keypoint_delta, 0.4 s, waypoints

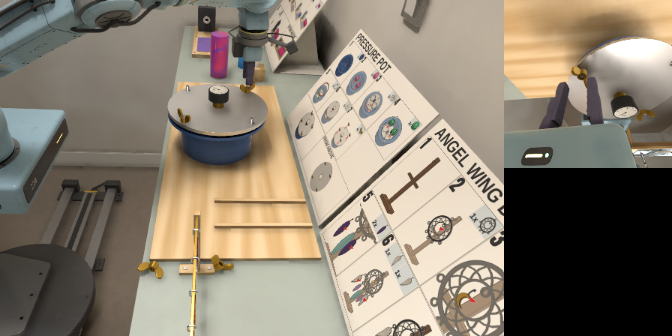R 26 389 859, 1 100 0, 19 0 -98, 30. Base. Camera 549, 5 60 79, 100 -8 0

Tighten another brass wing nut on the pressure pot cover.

R499519502499501500499501500 B500500500
